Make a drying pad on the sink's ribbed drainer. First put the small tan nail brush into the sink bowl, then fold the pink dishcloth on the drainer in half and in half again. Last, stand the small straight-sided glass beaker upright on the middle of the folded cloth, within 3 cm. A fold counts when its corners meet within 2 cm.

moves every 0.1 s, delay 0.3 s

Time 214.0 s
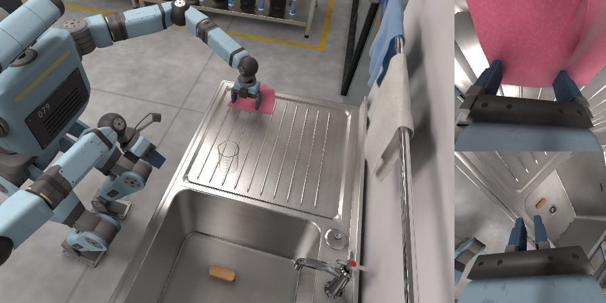C550 R450700410561579493557450435017e377660325 L522732515500600500591500459093e454670587

L500489501500496500497e499490501
L501477502500490500494
L503472506497485502500
L506475512494481505497
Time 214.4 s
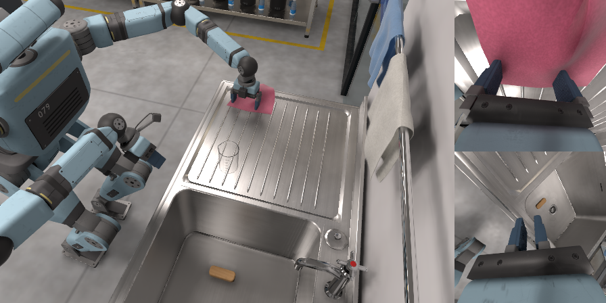C550 R450700410561579493557450435017e377660325 L521732515500600500591500459093e454670587

L509483519492477508500
L511488522490475510496
L512491523489475510500
L512491524488475510497e494504512
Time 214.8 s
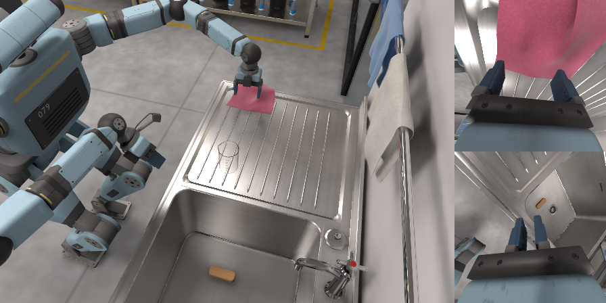C550 R450700410561579493557450435017e377660325 L523721519495600493599504484084e452666589

L512492524488474510500e494504512
L513494524489474510496e494506511
L512498525489475511500e495508510
L512500525489477513497e495509507
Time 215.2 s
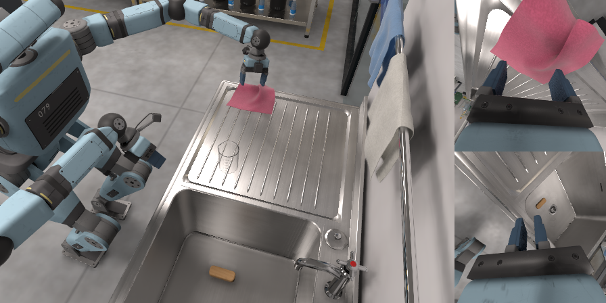C550 R450700410561579493557450435017e377660325 L529716529486595472596520521077e450668594

L511503525489479516500e500510500
L511506525489480518496
L510509525489481519500
L509512525489481520496
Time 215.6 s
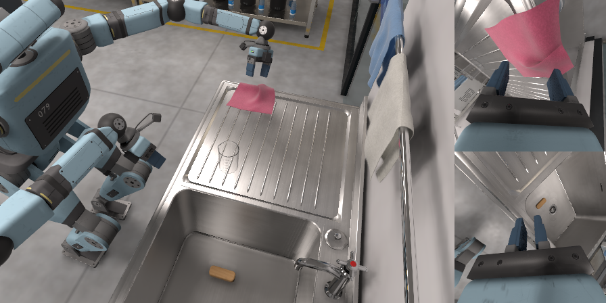C550 R450700411561579493557450435017e377660325 L534715541483586451576543549070e448671598

L510514524488482520500
L509516522488484519500
L507517517489488517500
L505517512490492513500
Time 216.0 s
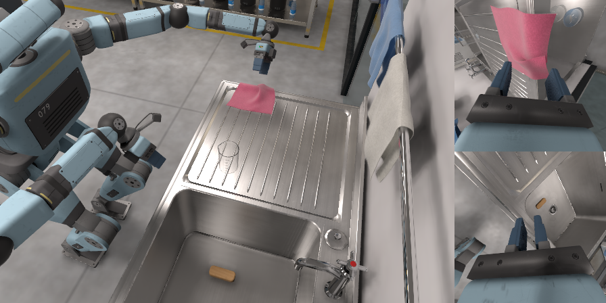C550 R450700410561579493557450435017e377660325 L539720552478569431542571557062e449678595

L502512505494496507500
L500504500498499502497
L499500500
hold
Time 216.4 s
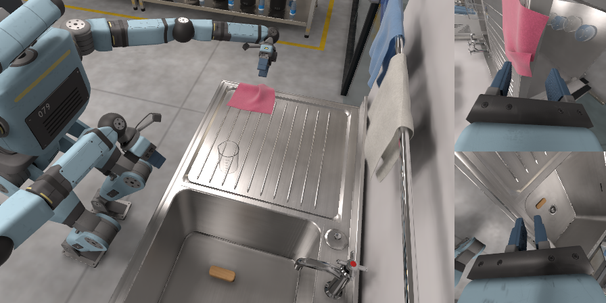C550 R450700410561579493557450435017e377660325 L541727559476551417515586549062e454687583

hold
hold
hold
L496504485500500500510
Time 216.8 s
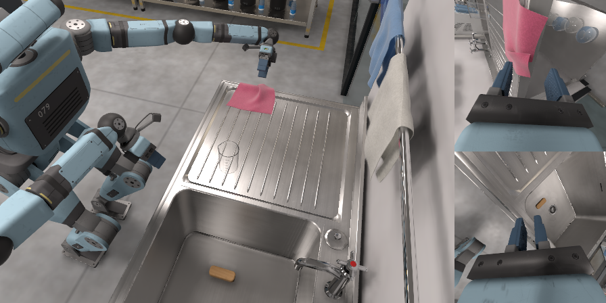C550 R450700410561579493557450435017e377660325 L541727559476550417514587548059e455689581

L491508471500500500517e485508532
L489509471
L491508475
L493505477
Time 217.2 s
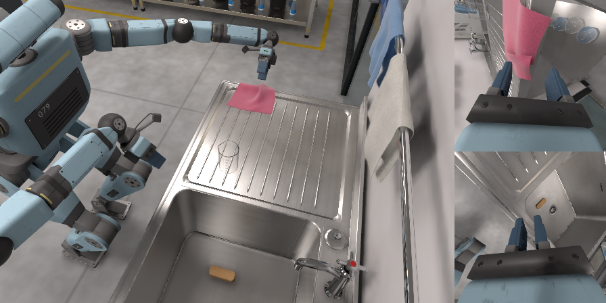C550 R450700410561579493557450435017e377660325 L541728556476550417514586548061e453689584

L494502479e495508506
L495498485
L497495491500500500493
L499490497
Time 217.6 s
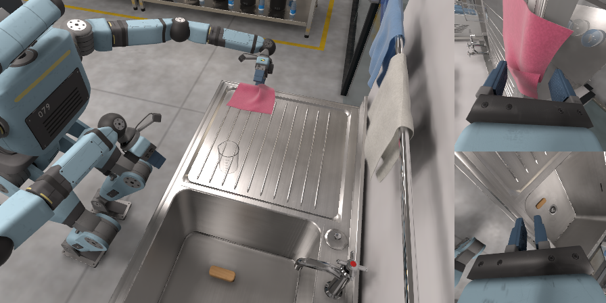C550 R450700410561579493557450435017e377660325 L536731543476550417514586548076e449692592

L500488502499500500486
L501487504496500501500
L501488504493500502491
L501489502495500502500
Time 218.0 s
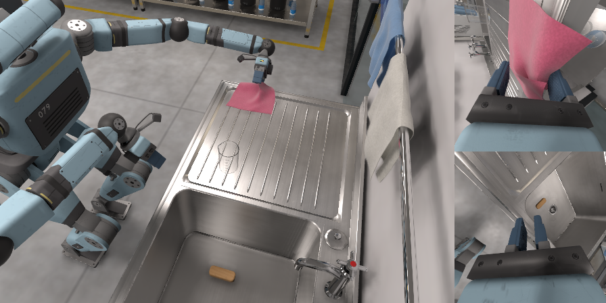C550 R450700410561579493557450435017e377660325 L535728540476550417514586548062e448693594

L500489500498500501496
L500489499496500501500
L500491500494500502500
L500495501495500501500
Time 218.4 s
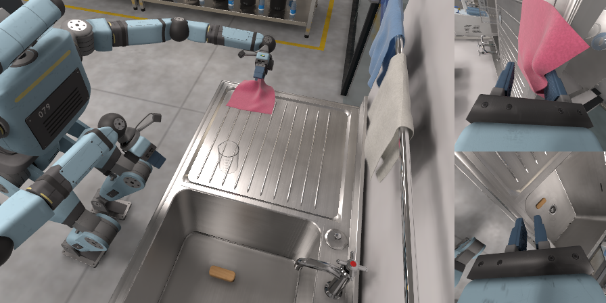C550 R450700410561579493557450435017e377660325 L536723541475544414512590542049e448693594

hold
hold
hold
L503498497
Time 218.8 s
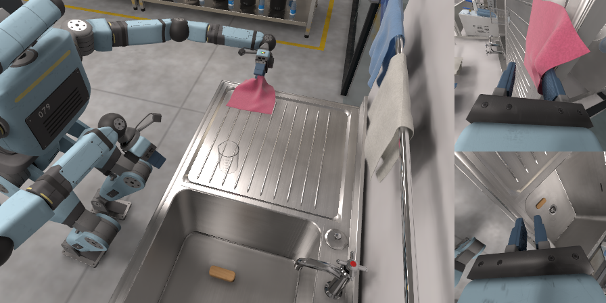C550 R450700410561579493557450435017e377660325 L535720541474538411511593536049e448693594

L506496495
L507495494
L507495494
L507495494
L506496494
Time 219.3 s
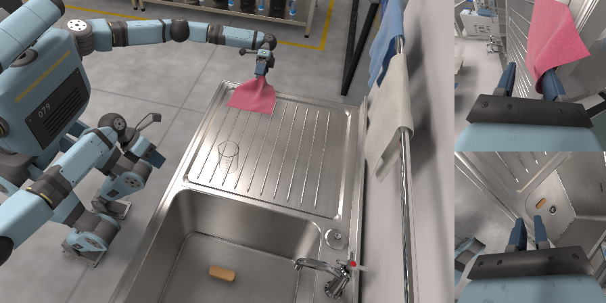C550 R450700411561579493557450435017e377660325 L537719540474537411511593536049e449693592

L504497497
L501499499
hold
hold
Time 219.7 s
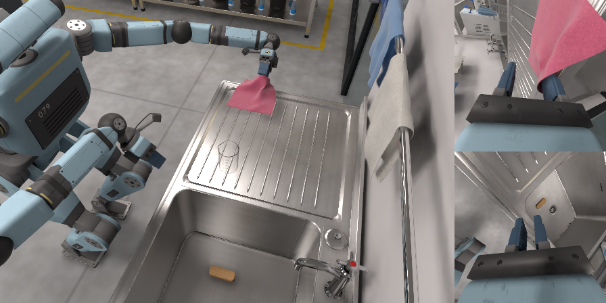C550 R450700410561579493557450435017e377660325 L540717538474537411511593536049e452691587

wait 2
L500500500
hold
L500502500500500501484
L500505501
L500507502500500500469
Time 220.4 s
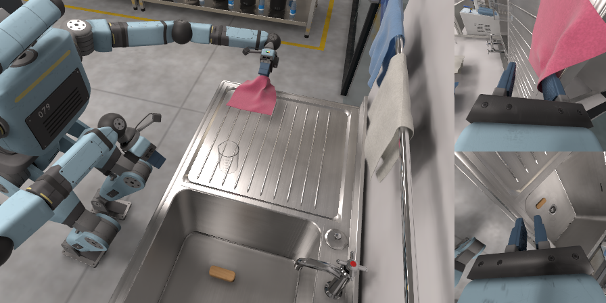C550 R450700410561579493557450435017e377660325 L540716537474538411511593536049e452691586

L500508503
L501508503500500500491
L501508502
L501507502
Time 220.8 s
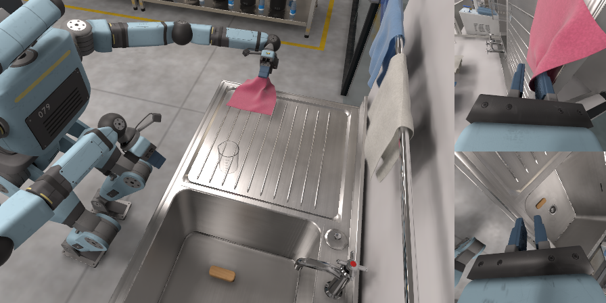C550 R450700410561579493557450435017e377660325 L540719538474537411510593536018e452692586

hold
hold
L500500500500500500487
hold
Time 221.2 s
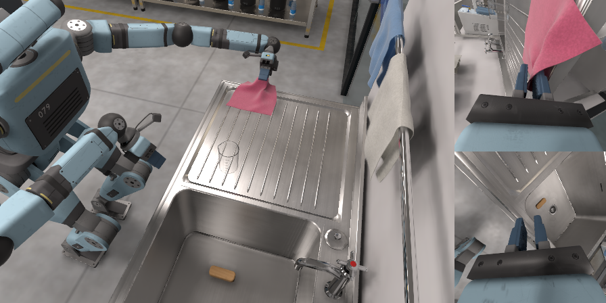C550 R450700410561579493557450435017e377660325 L540722539474537411510593536013e453693584

hold
hold
hold
hold
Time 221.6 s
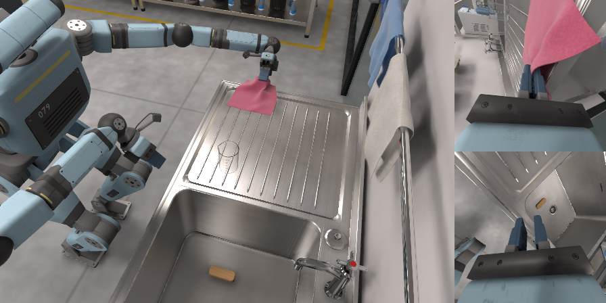C550 R450700410561579493557450435017e377660325 L540722539474537411510593536002e453694584

L497496495508500497500
L494492490517500495500
L492489489519500494500
L492490489519500494500
L494491489519500495500e498477510
L494492489519500495500
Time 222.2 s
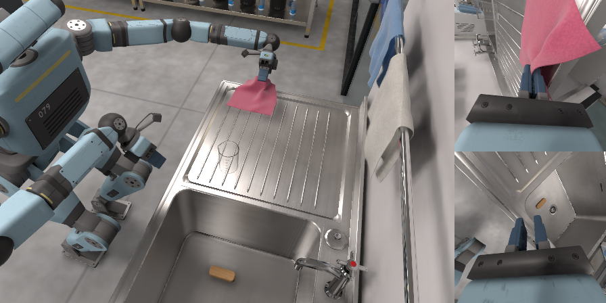C550 R450700410561579493557450435017e377660325 L539720536476552418515585550002e451691589

L494493489519500494500
L495494491519500494500
L496494491519500495500
L496495490519500495500
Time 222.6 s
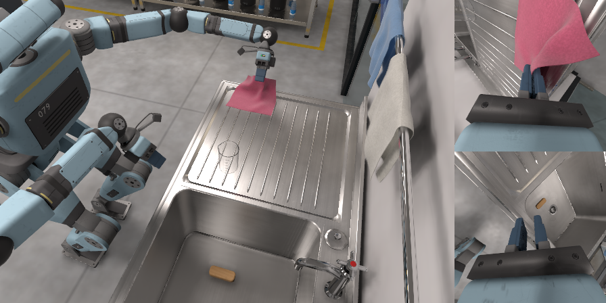C550 R450700410561579493557450435017e377660325 L535716531482576437521565573002e450682594

L495496490520500494500
L495496491520500494500
L496496491519500495500e504481489
L496496490519501495500
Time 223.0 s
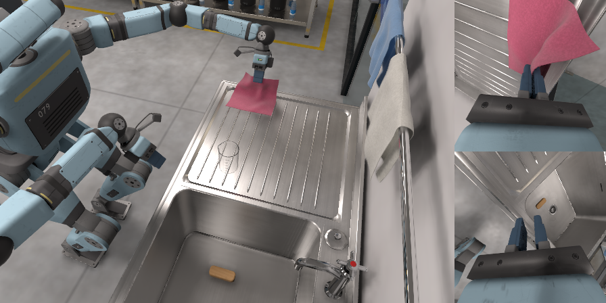C550 R450700410561579493557450435017e377660325 L534714527489592462525539588002e451674593

L496497491519501495500
L496499491519500495500
L496500492519500494500
L497500492519500494500
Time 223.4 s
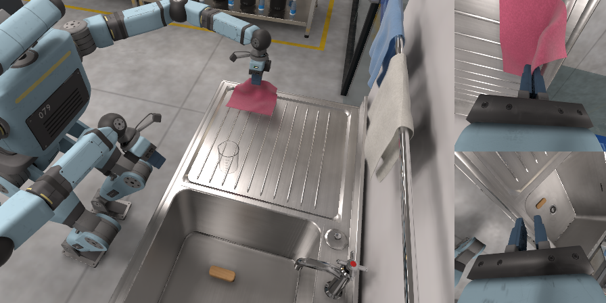C550 R450700410561579493557450435017e377661325 L532712523498600491528509595002e453667588

L497501491519500495500
L497501492519500495500
L497502492519500494500e506488477
L496502492519500494500
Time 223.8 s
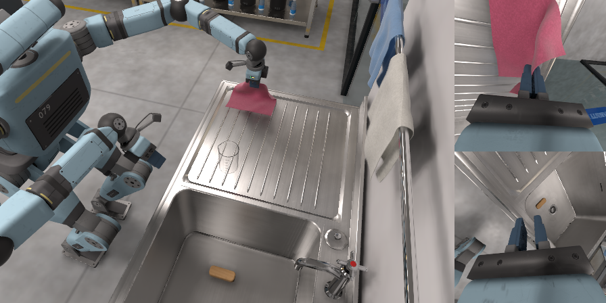C550 R450700410561579493557450435017e377661325 L530712519506598520527479594002e455662581

L496502492520500495500
L497503492518500495500
L499501495511500497500
hold
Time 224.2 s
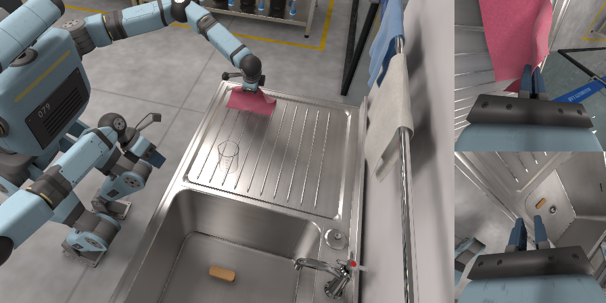C550 R450700410561579493557450435017e377660325 L528713516514587548524450583002e458658571

hold
hold
hold
hold
